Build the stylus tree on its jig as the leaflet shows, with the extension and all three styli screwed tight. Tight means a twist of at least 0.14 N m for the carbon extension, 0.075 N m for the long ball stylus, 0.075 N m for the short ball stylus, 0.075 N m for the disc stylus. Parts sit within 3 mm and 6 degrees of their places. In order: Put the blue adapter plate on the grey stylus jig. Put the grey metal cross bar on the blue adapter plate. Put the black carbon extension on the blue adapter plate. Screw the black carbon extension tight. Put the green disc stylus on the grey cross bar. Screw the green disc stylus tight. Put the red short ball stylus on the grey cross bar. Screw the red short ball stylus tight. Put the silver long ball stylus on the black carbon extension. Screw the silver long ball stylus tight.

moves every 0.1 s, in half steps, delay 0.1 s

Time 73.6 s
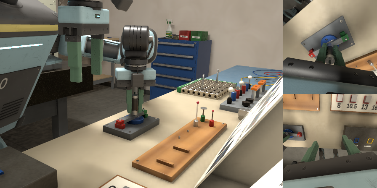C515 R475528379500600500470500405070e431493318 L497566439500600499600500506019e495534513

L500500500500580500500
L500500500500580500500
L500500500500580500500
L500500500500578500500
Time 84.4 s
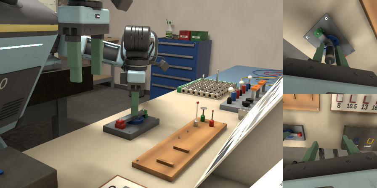C515 R475528379500600500470500405070e431493318 L497567438499600499523500403031e494539511

L498502500500400500500
L500500500500400500500
L500500498500400500500
L500500500500400500500
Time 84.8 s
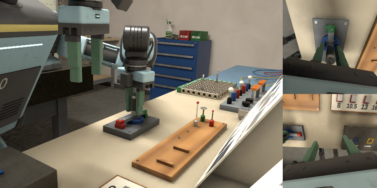C515 R475528379500600500470500405070e431493318 L497567438500600499583499445031e494541510

L500500500500400500500
L502500500500400500500
L502500500500400502500
L500500502498418500500
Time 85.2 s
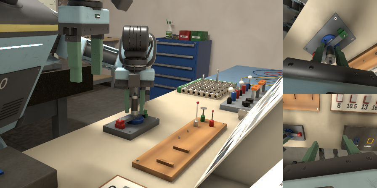C515 R475528379500600500470500405070e431493318 L497567438501600499599500516031e493544509

L500502502500458500500
L500500500500488500500
hold
hold
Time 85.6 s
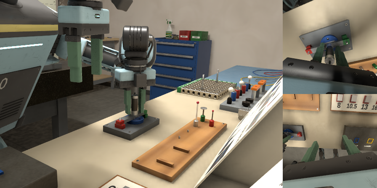C515 R475528379500600500470500405070e431493318 L497567438501600499590500543031e493545509

hold
L500500502500500500496
hold
L500500500500500500496
hold
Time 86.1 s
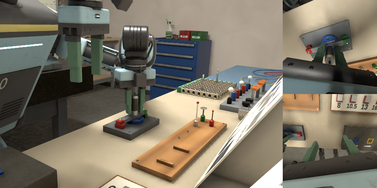C515 R475528379500600500470500405070e431493318 L497567439501600498590500543024e493545509

L500500500500500500496
hold
L500500500500500500496
hold
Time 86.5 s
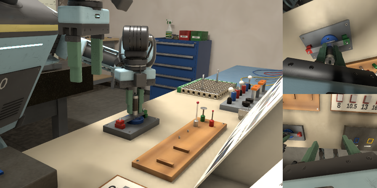C515 R475528379500600500470500405070e431493318 L497567438501600498590500543020e493545509

hold
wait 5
L500500500500516500500
L500500500500546500500
L500500500500570500500
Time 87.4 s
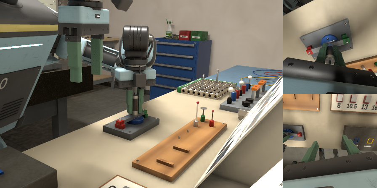C515 R475528379500600500470500405070e431493318 L497567438500600498596500529019e493545509

L500500500500580500500
L500500500500580500500
L500500500500580500500
L500500500500580500500
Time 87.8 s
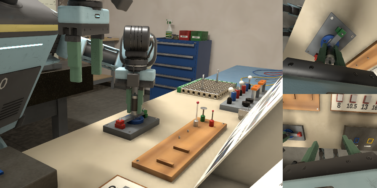C515 R475528379500600500470500405070e431493318 L497567438499600498597500477019e493543510

L500500500500580498500
L500500500500580498500
L500500500500580500500
L500500500500578500500
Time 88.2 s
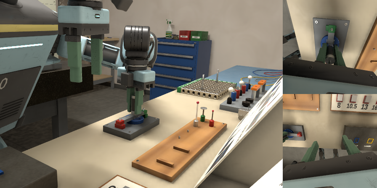C515 R475528379500600500470500405070e431493318 L497567438498600499562500422019e494541511

L502500500500560498506
L502500500500540498500
L500500500500530500500
L500500500500528500500
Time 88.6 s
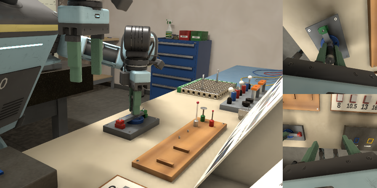C515 R475528379500600500470500405070e431493318 L497567438499600500532500405020e494539511

L500500500500528500500
L500500500500528500500
L500500500500526500500
L500500500500526500500
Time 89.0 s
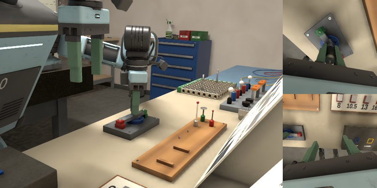C515 R475528379500600500470500405070e431493318 L497567439499600500512500401019e494539511

L500500500500498500500
L500500500500486500500
hold
hold
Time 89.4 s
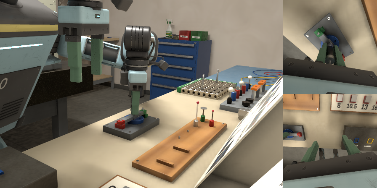C515 R475528379500600500470500405070e431493318 L497567438499600500513500401019e494539511

hold
L500500500500500500515
L500500500500500500512
hold
hold
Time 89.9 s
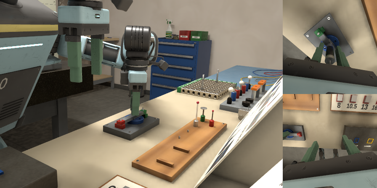C515 R475528379500600500470500405070e431493318 L497567439499600500513500401031e494539511

hold
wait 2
L500500500500480500500
L500500500500442500500
L500500500500412500500
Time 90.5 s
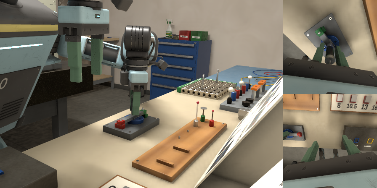C515 R475528379500600500470500405070e431493318 L497567439499600500524500403031e494539511

L500500498500398500500
L500500498500398500500
L500500500500404500500
L500500500500436500500
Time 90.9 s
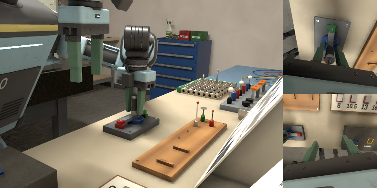C515 R475528379500600500470500405070e431493318 L497567438499600499588500452031e494542510

L500500500500474500500
hold
hold
hold
L500500500500500500496
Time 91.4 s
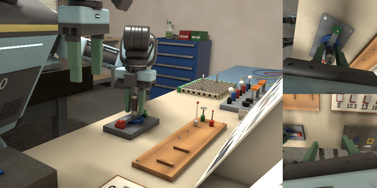C515 R475528379500600500470500405070e431493318 L497567438499600499593500462031e493543510

hold
L500500500500500500496
hold
L500500500500502500496
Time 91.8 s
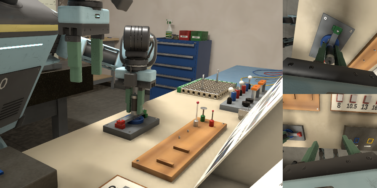C515 R475528379500600500470500405070e431493318 L497567438499600499593500462023e493543510

hold
L500500500500500500496
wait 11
L500500500500504500500
L500500500500512500500
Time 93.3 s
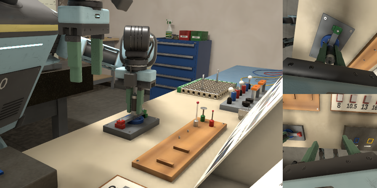C515 R475528379500600500470500405070e431493318 L497567438499600499592500462019e493543510

L500500500500518500500
L500500500500522500500
L500500500500522500500
L500500500500518500500
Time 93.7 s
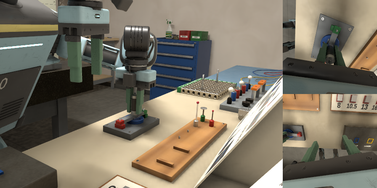C515 R475528379500600500470500405070e431493318 L497567438499600499586500449020e494542510

L500500500500512500500
L500500500500508500500
L500500500500508500500
L500500500500498500500
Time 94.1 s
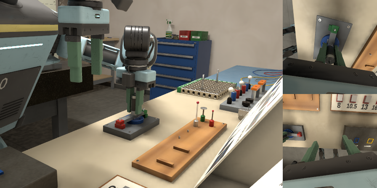C515 R475528379500600500470500405070e431493318 L497567438499600499582500442019e494542510

hold
hold
hold
hold
L500500500500500500515
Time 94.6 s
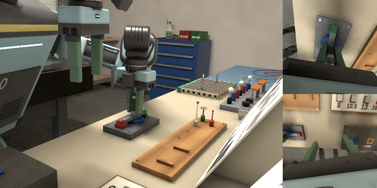C515 R475528379500600500470500405070e431493318 L497567438499600499583500444019e494542510

L500500500500500500512
hold
hold
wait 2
L500500500500480500500
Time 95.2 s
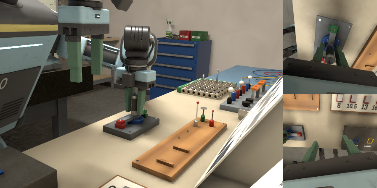C515 R475528379500600500470500405070e431493318 L497567438499600499583500444031e494542510

L500500500500456500500
L500500500500466500500
L500500500500488500500
hold
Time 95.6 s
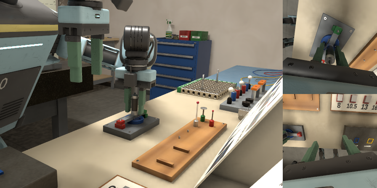C515 R475528379500600500470500405070e431493318 L497567438499600499593500462031e493543510

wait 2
L500500500500500500491
hold
L500500500500500500491
hold
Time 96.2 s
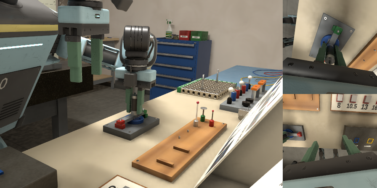C515 R475528379500600500470500405070e431493318 L497567438499600498593500462019e493543510

L500500500500500500491
hold
hold
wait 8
L500500500500504500500
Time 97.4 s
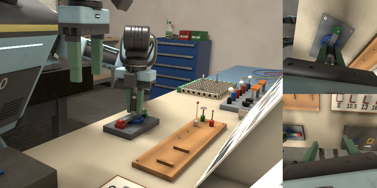C515 R475528379500600500470500405070e431493318 L497567438499600499593500462019e493543510

L500500500500512500500
L500500500500518500500
L500500500500522500500
L500500500500498500500
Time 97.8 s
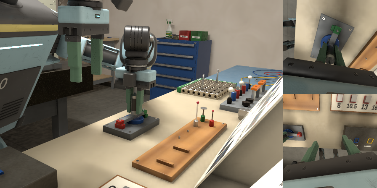C515 R475528379500600500470500405070e431493318 L497567438499600499589500454019e493543510

hold
hold
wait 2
L500500500500500500514
L500500500500500500512
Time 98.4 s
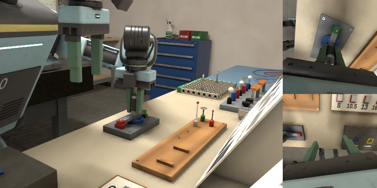C515 R475528379500600500470500405070e431493318 L497567438499600499590500456019e493543510

hold
hold
hold
L500486500e507480503
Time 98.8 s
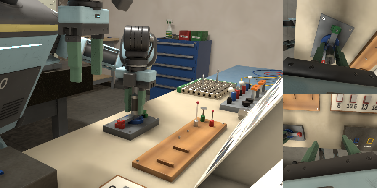C515 R475528379500600500470500405070e431493318 L497567438499600499590500456031e493543510

L500470502e511458507
L500452502502500500500e515436506
L502440502e515422504
L506436501502500500500e513418504
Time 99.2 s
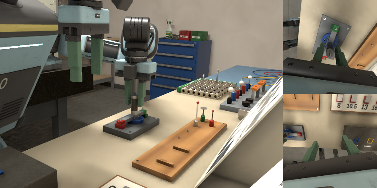C515 R475528379500600500470500405070e431493318 L497557439499600500590500456031e496530511

L512440502e507420507
L531454506500502500500e502428512
L549470507500504500500e498438514
L560488512500504500500e496452515
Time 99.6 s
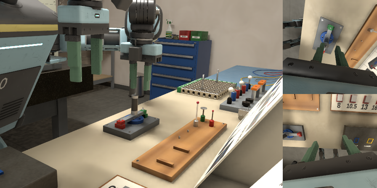C515 R475529379500600500470500405070e431493318 L504547440500600500589500455031e497515513

L566496513500506500500e495458511
L566502513e497476507
L566504513500504498500e500492498
L566504511500506498500
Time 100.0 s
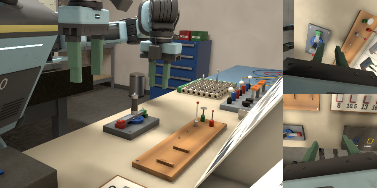C515 R475529379500600500470500405070e431494318 L516547442499600500588501452031e496509514

L564504511500506500503
L564506513500504500500
L566504513500504498500
L566504511500504498500
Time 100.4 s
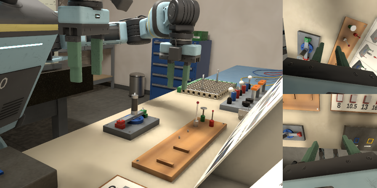C515 R475529379500600500470500405070e431493318 L532548445499600500586501448034e497510511

L566504511500504498500
L566506511500506498500
L563508513
L548520509500504500500
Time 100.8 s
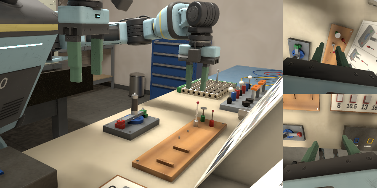C515 R475528379500600500470500405070e431493318 L546549447500600500584500445034e498510505

L533534505
L518546501e501514494
L506548501
L500538500
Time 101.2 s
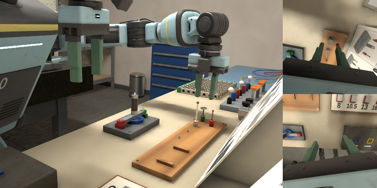C515 R475529379500600500470500405070e431493318 L551557448499600500583501444034e498512502

L498530500
L500516500
hold
hold
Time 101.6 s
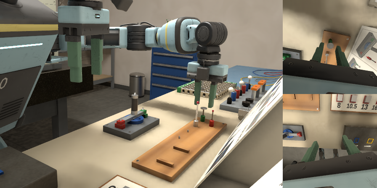C515 R475528379500600500470500405070e431493318 L551562448500600500583500444034e498515503

L500506502
L502514502
L502522500
L502526498500500498497
L502528500
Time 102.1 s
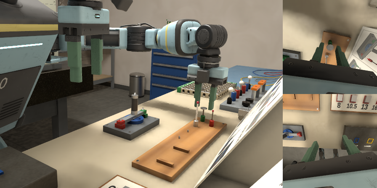C515 R475528379500600500470500405070e431493318 L551566448500600500583500444034e498517503

L500526500
L500526500
L500524500
L500516502
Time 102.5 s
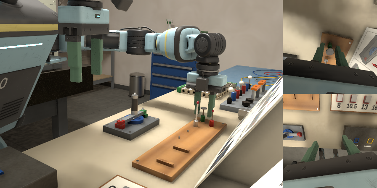C515 R475528379500600500470500405070e431493318 L551571448500600500583500444031e498520504

L500512500
hold
hold
L500500500
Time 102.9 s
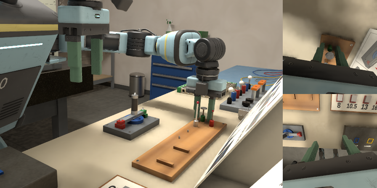C515 R475528379500600500470500405070e431493318 L551573448500600500583500444031e498521504

hold
L500500500500500500496
hold
L500500500500500500496
hold
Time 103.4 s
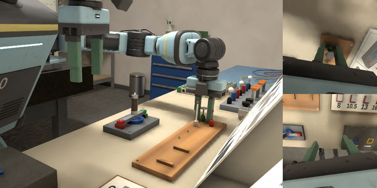C515 R475528379500600500470500405070e431493318 L551574448500600500583500444023e498521504

L500500500500500500496
hold
L500500500500500500496
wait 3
L500490500
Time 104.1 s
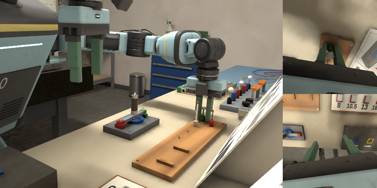C515 R475528379500600500470500405070e431493318 L551573448501600500583499444019e498521504

L500478500
L500464500
L498458500
L496456501
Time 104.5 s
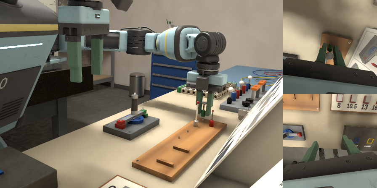C515 R475528379500600500470500405070e431493318 L551567448501600500583499444019e498518504

L490462501e501476506
L480474501e500482514
L466488501500500502500e499492520
L458494500
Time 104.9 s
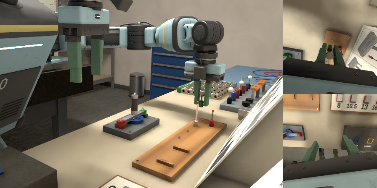C515 R475528379500600500470500405070e431493318 L547561448500600500583500444019e498515507

L454498501
L454500501
L454500501
L454498501
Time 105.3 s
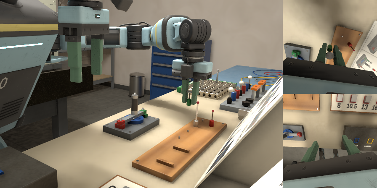C515 R475529379500600500470500405070e431493318 L538561448500600500583500444019e497515512

L452498501
L452498501
L454500501
L454500501
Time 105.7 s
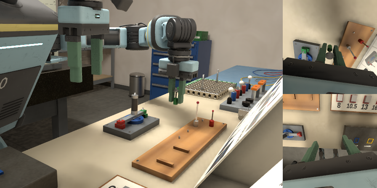C515 R475528379500600500470500405070e431493318 L527560448500600500583500444019e496516518

L454498501e495494519
L454498501
L453498499
L453498499
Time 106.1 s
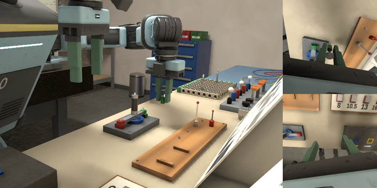C515 R475528379500600500470500405070e431493318 L516560449500600500583500444019e495516522

L454498501
L454498501
L456498500
L466504501
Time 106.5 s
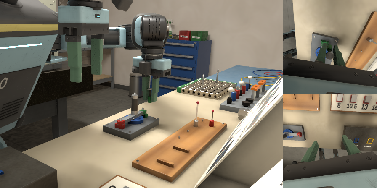C515 R475528379500600500470500405070e431493318 L507559449500600500583500444019e494516524

L478512501500500502500
L490518499
L496518501
L498512500
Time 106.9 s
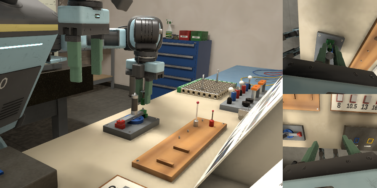C515 R475528379500600500470500405070e431493318 L503563449499600500583501444019e494518525

L500504500
hold
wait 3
L502502500
hold
